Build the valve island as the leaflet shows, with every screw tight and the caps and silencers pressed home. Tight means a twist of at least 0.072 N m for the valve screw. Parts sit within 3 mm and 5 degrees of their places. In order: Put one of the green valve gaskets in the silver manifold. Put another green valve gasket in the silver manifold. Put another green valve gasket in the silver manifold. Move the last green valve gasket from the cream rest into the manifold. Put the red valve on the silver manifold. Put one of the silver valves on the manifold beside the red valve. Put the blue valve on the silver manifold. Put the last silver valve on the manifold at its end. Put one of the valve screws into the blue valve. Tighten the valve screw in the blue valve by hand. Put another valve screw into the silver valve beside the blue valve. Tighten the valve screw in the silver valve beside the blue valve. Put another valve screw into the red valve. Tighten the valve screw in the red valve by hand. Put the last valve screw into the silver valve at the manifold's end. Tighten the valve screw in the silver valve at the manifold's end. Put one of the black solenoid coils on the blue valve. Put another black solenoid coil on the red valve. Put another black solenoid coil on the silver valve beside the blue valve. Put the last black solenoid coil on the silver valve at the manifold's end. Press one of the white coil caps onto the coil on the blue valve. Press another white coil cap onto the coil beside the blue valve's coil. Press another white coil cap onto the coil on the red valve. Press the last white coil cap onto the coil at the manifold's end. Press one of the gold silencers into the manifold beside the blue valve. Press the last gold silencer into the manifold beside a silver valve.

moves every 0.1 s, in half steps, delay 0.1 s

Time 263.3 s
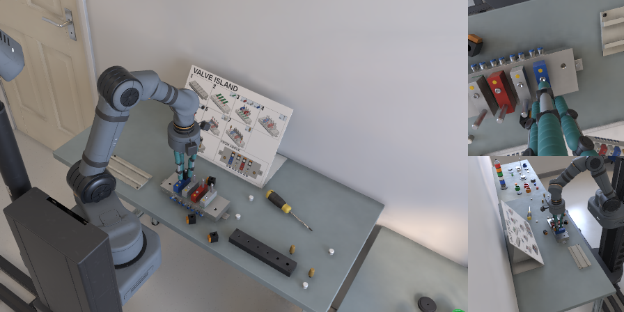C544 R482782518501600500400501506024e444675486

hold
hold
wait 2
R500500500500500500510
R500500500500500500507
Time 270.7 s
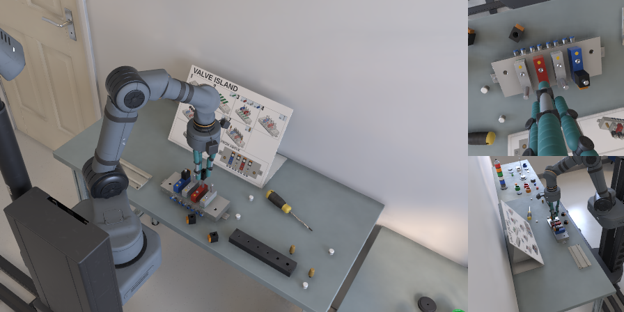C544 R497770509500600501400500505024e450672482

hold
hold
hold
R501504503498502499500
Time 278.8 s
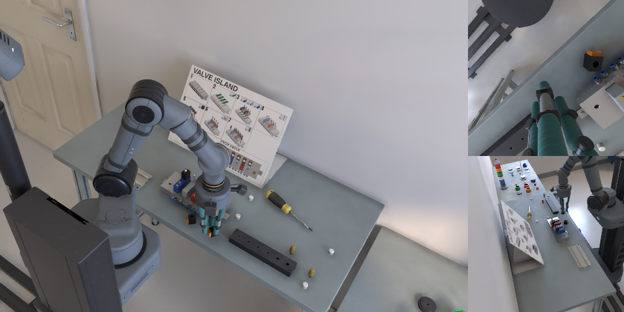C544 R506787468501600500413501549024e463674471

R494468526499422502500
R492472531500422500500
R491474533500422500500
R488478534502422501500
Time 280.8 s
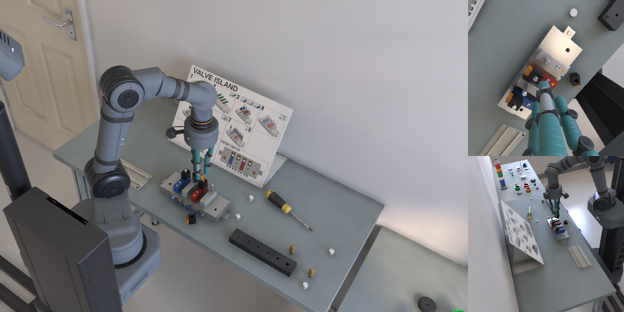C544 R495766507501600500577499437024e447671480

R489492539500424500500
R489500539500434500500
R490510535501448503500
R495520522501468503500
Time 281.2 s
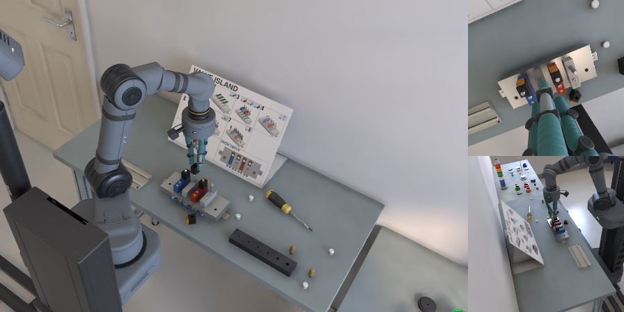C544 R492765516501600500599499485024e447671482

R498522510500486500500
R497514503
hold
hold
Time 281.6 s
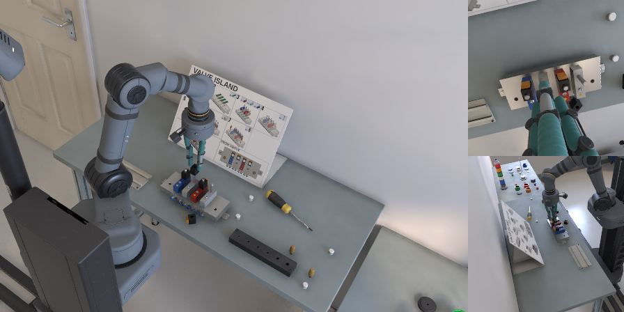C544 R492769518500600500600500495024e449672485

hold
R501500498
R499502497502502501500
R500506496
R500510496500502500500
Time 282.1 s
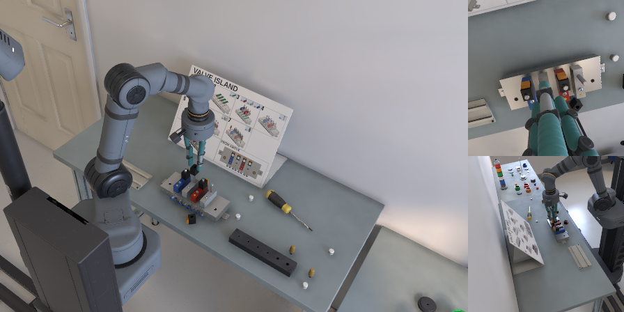C544 R492769518500600500600500494024e449672484

R498510499
R499510502
R500510500
R501510498
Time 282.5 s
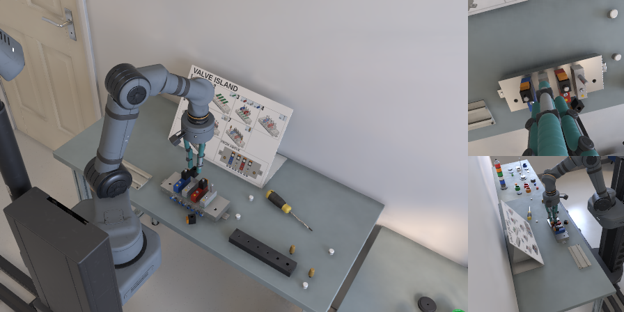C544 R492771517500600500600500493024e449672485

R501510498
R500510500
R500510500
R500510500
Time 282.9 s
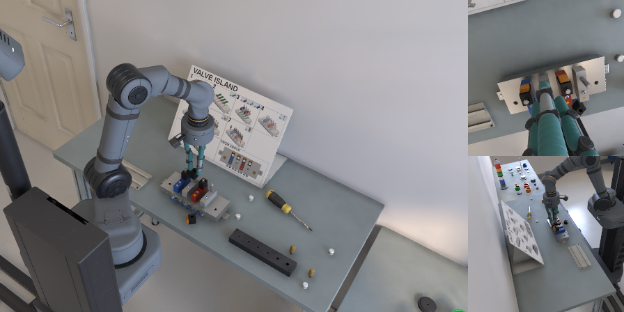C544 R492773517500600500600500493024e450673485

R501508498
R501508498
R500510500
R500510500
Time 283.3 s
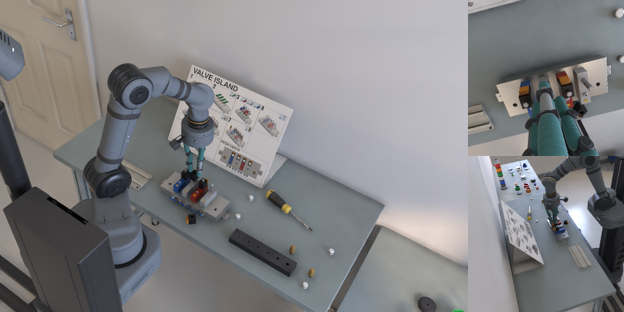C544 R492775517500600501600500493024e451673486

R500510500
R501510498
R501508498
R501504498
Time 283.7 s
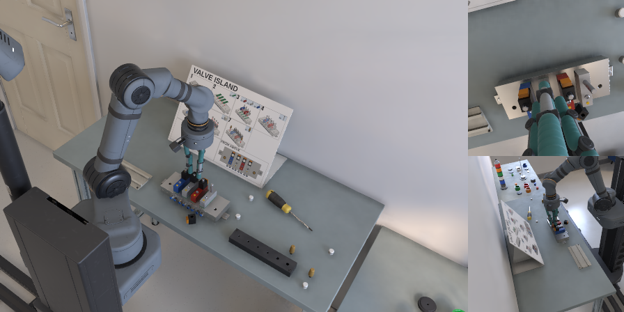C544 R492778517500600501600500493024e452674486

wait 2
R500500500
R500502500500500500510
R499500502500500500507
hold
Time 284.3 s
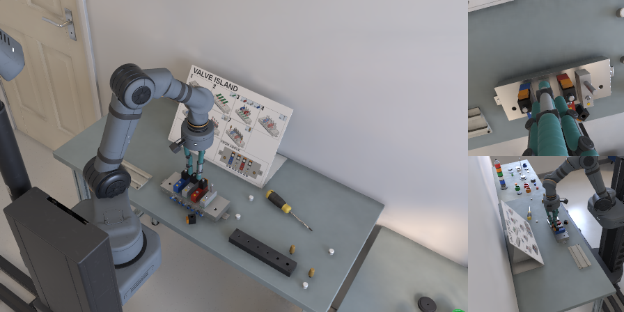C544 R492778517500600501600500493025e452674487

R500500500
hold
R500500500
hold
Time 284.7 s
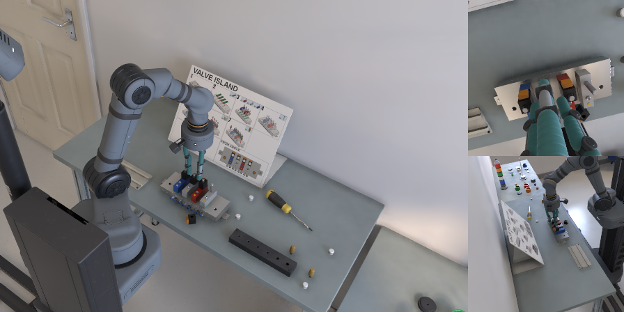C544 R492778517500600500600500493031e452674487

hold
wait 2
R500486500
R500470494500504500507
R502468468500520500500
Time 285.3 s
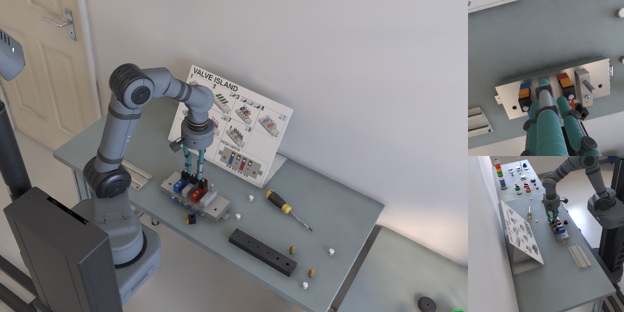C544 R492776517500600501600500493031e451673486

R503474441500538500500
R503490419500552500500
R502506410499558502500
R504518411497558501500
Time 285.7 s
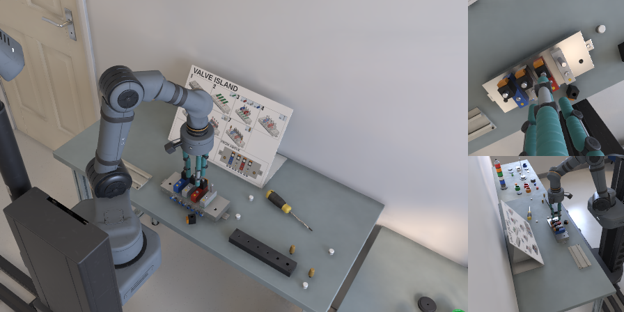C544 R492773501501600501591500458038e446670478

R504524415497556501500
R503530430498548499500
R501534449498538499500
R501530470497524501500
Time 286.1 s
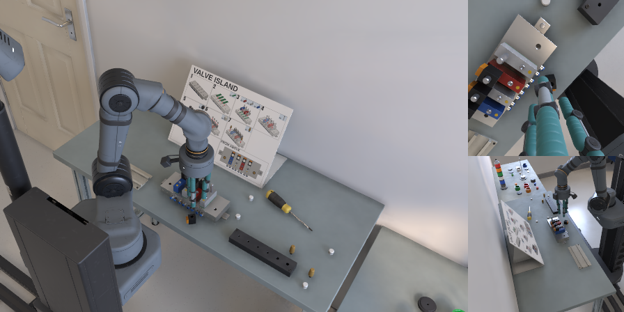C544 R493779486501600501570500429038e446670475

R501522487497510501500
R499512497
hold
R500500500
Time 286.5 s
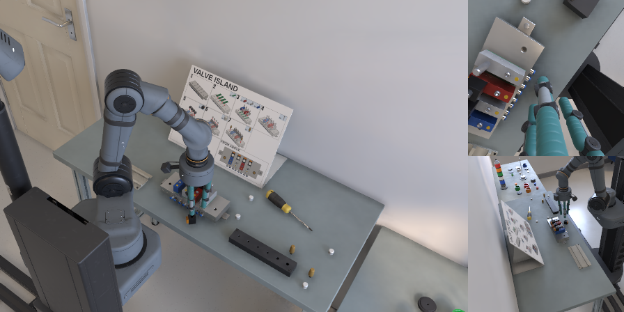C544 R493782484500600500567500426038e449670475

hold
R500502500
R499512502
R498522504500498500500
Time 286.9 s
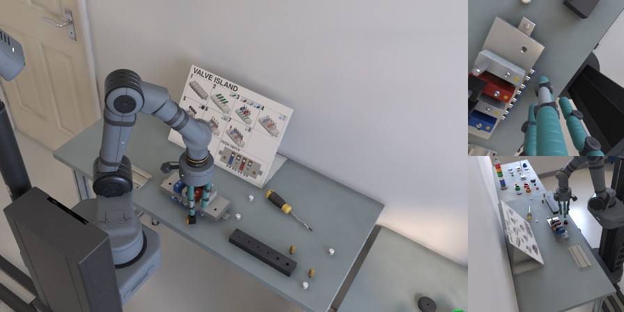C544 R493783485500600500567500426038e449671475

R500530504
R501532503500498500500
R500526500
R500518500e507510499
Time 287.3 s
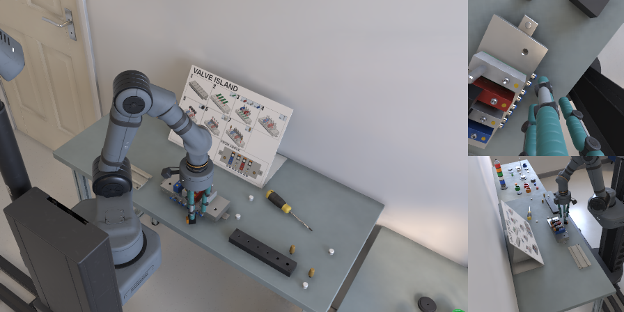C544 R493789485500600500568500427038e454672476

hold
R498502499
hold
hold
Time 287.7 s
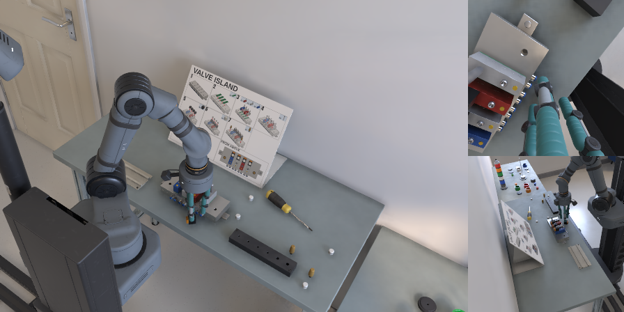C544 R493791485500600500568500427038e455673476

R500508500
R500518500
R500520500
R500514500
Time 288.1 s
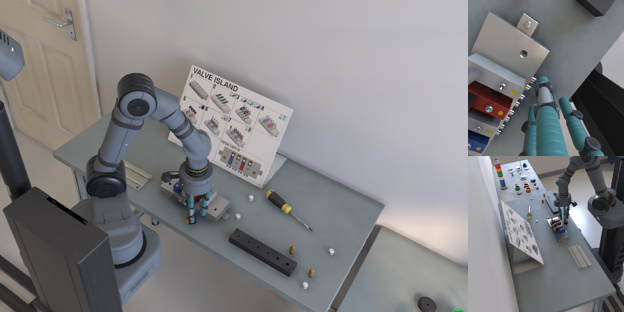C544 R493793485500600500568500427038e456674477

R500506500
hold
hold
R500500500500500500481
hold
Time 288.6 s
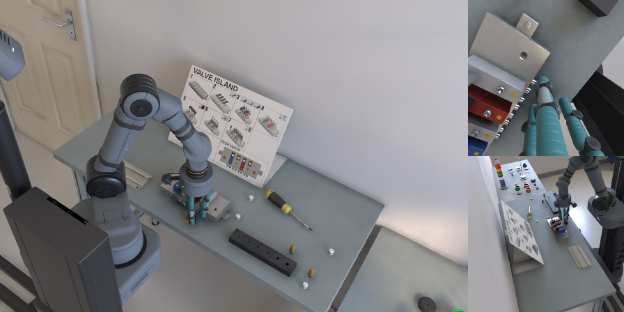C544 R493794485500600500568500427038e458674477

hold
hold
hold
hold
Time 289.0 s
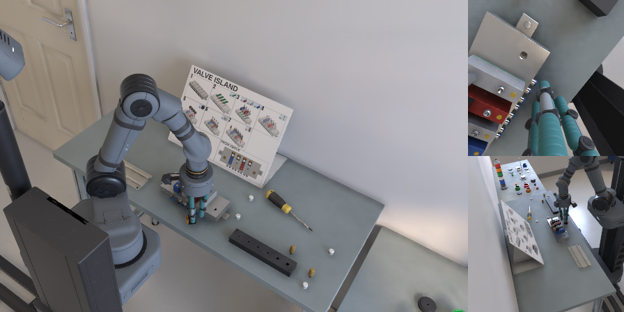C544 R493794485500600500568500427025e458674477

hold
R500500500500500500493
hold
hold
R500500500500500500504
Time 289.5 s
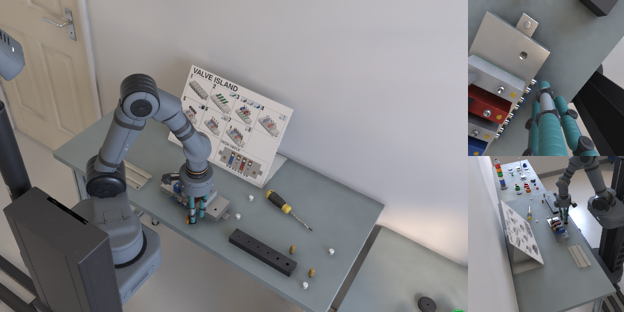C544 R493794485500600500568500427024e458674477

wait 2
R500482500
R500462500
R501442503500510500500
R504434506500526500500
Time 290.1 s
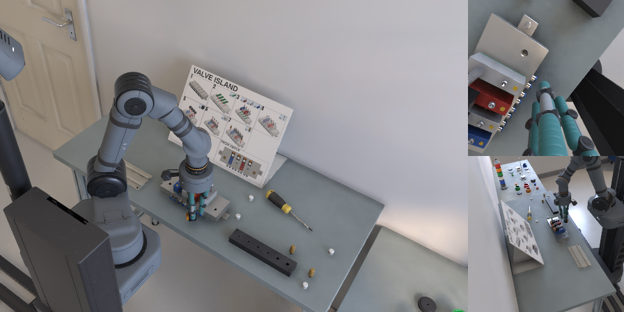C544 R493789485501600500567500426024e454673476

R507444509500550500500
R508462512500570500500
R511472515499578502500
R512474518500580500500
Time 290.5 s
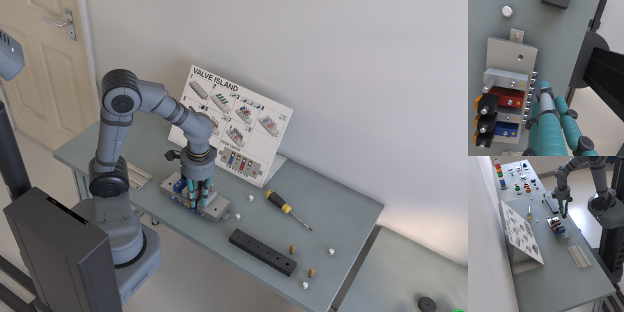C544 R494778487501600500532500405024e447670475

R511474520500578500500
R511476520500578500500
R513476520500580500500
R513476522503580499500
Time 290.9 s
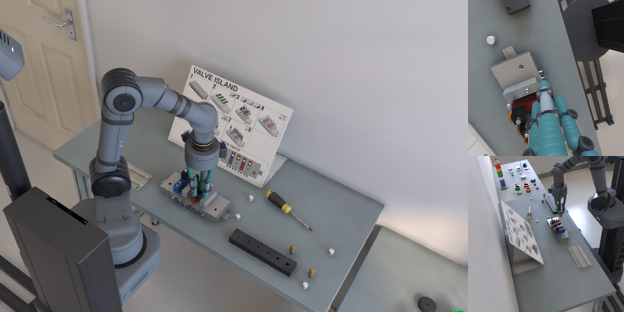C544 R498771492500600499466500406024e448670476

R513478522503578499500
R513478522500580500500
R514478523500580500500
R514480523500578500500
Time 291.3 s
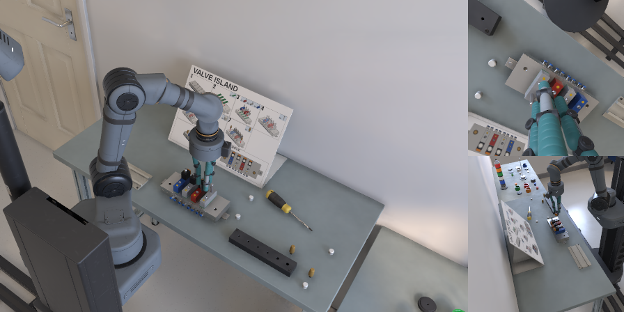C544 R500767496501600500423500436024e449671477

R514482523500578500500
R514486523500576500500
R513500522501564498500
R511516520503550499500
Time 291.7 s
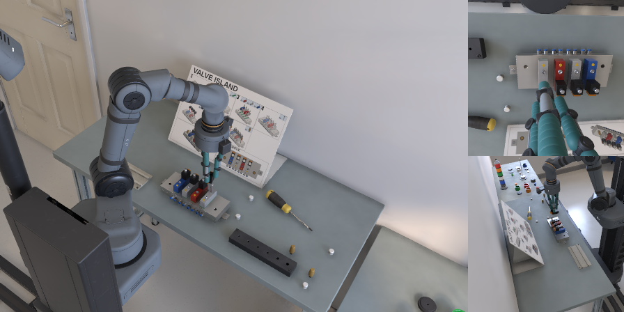C544 R503764501500600500401500488024e451671479

R506522511503528499500
R501522503
R500514500500500500500
hold
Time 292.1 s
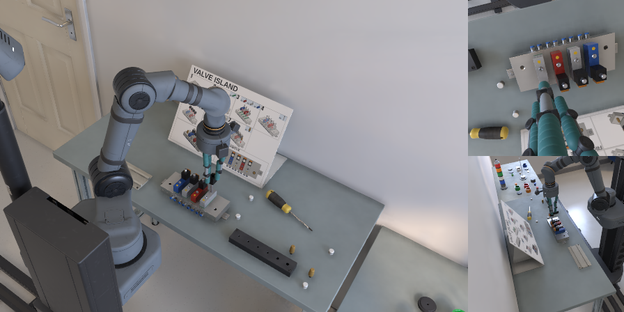C544 R504768504501600501400501505024e454672481

hold
hold
R498500499
R498504499
R500508500500502500500
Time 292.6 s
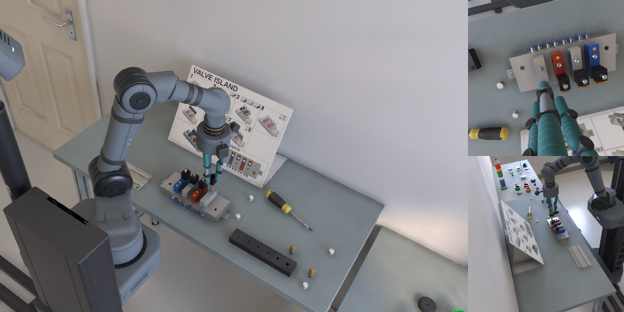C544 R504768504501600500400500505024e454672481

R502510501
R500510500
R498510499
R500508500
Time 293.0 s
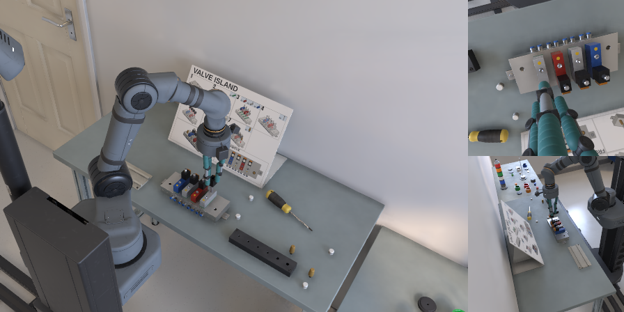C544 R504770504500600500400500506024e455673481

R500508500
R500510500
R500510500
R499510502
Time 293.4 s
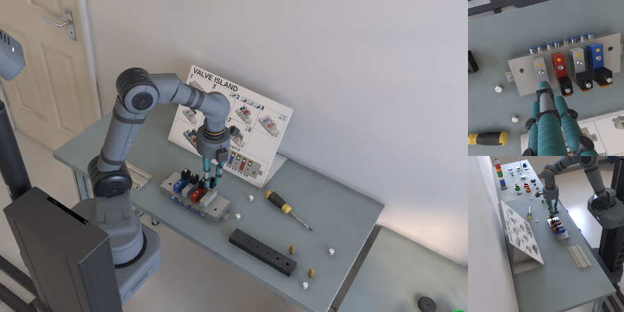C544 R504773503500600500400500506024e456673482

R500510500
R500510500
R500508500
R500508500
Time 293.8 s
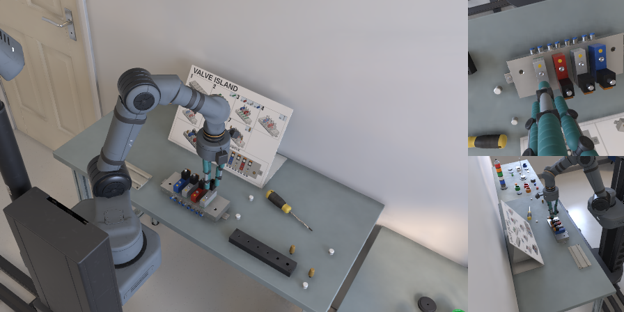C544 R504775504500600500400500506024e457674482

R500510500
R500510500
R500510500
R500508500
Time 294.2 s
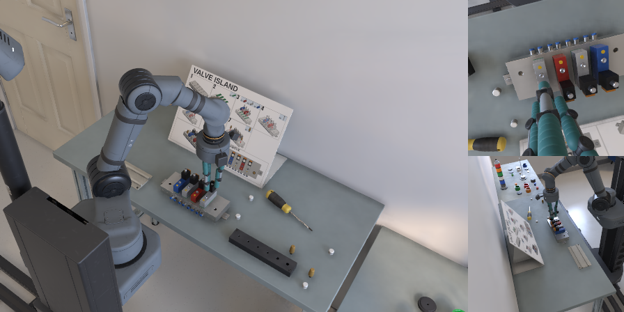C544 R504777504500600500400500506024e457674483

R500506500
hold
hold
hold
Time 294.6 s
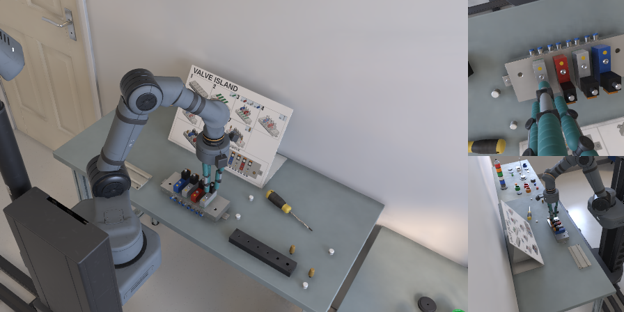C544 R504778504500600500400500506024e458674483

R500498500500500500510
R500498500500500500507
hold
hold
hold
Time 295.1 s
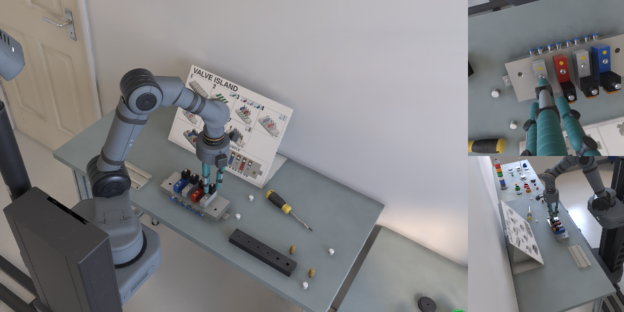C544 R504778504501600500400501506031e458674483

hold
R500484500
R505468498
R522462489
R543472479500500500497
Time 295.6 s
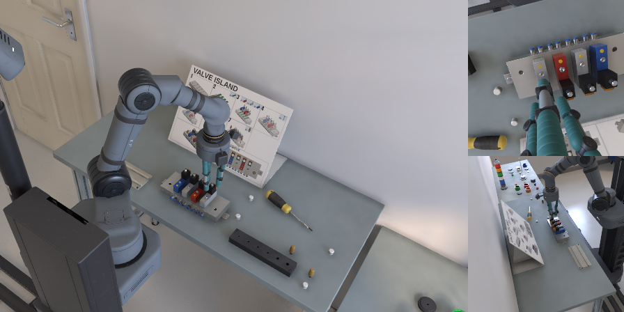C544 R505775503501600500400501506031e457674482

R562506469
R573540463e566526501
R573560463
R563566467501498498500
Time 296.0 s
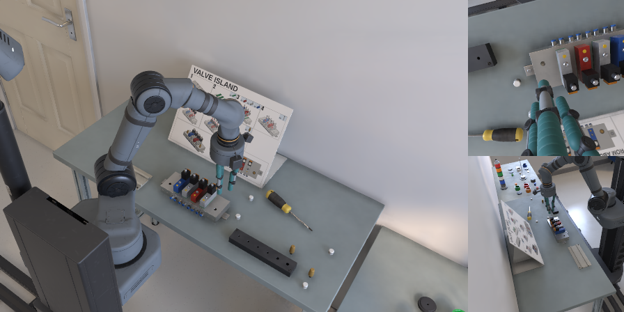C544 R517775497500600500400500506028e466676481

R547566476
R530562484
R514546493
R505530498
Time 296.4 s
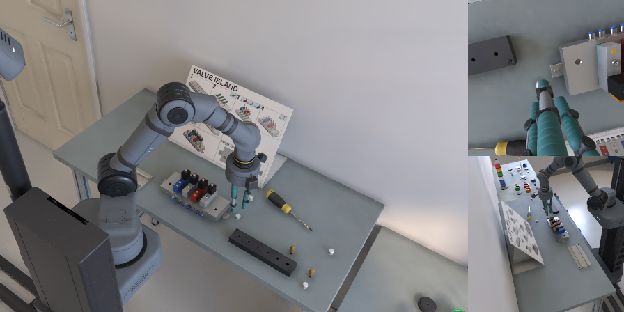C544 R528791491500600500400500505028e481684481

R500514500
R500504500
hold
hold
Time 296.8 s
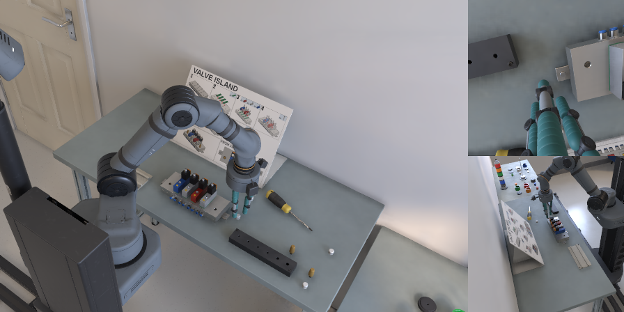C544 R528793491501600500400501505028e481684481

R500508500
R501518498
R503524499
R502524501
R500520500
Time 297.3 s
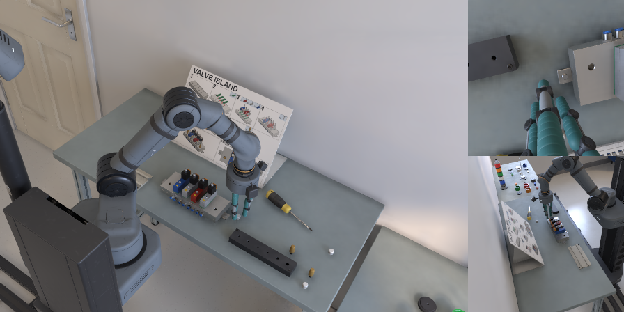C544 R528796491501600500400501505028e483686482

R500514500
R501506498
hold
R500500500
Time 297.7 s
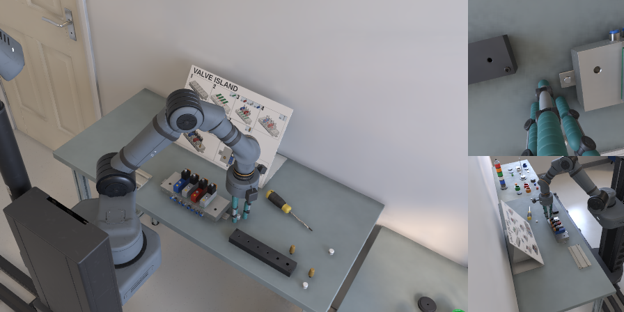C544 R528800491501600500400501505028e484687482

R500500500500500500472
hold
hold
hold
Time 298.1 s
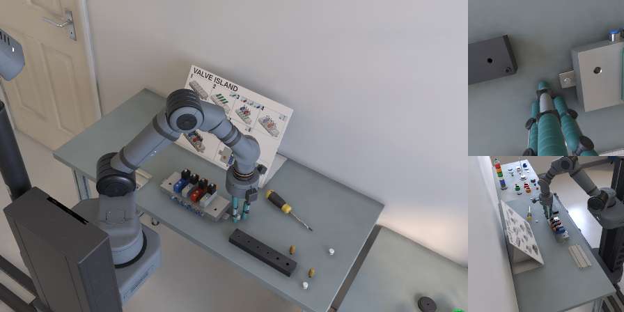C544 R528800491501600500400501505020e484687482

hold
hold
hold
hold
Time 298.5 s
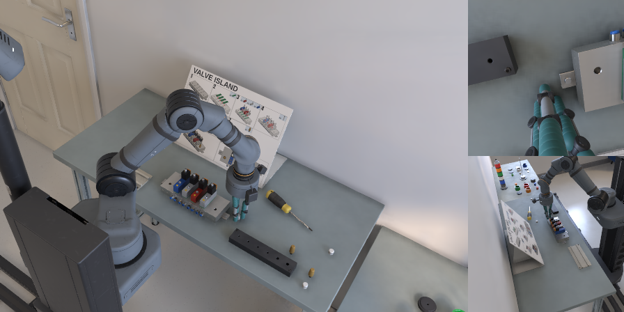C544 R528800491501600500400501505015e484687482

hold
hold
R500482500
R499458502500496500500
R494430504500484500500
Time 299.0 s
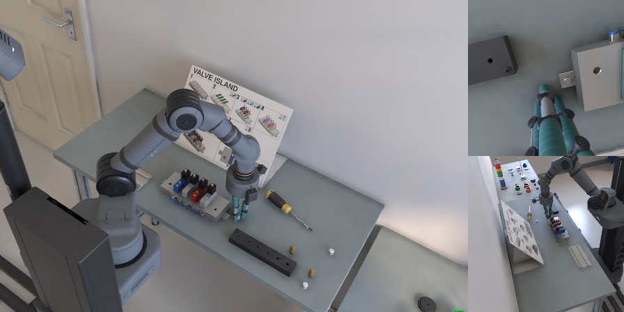C544 R528797491501600500400501505015e482685481

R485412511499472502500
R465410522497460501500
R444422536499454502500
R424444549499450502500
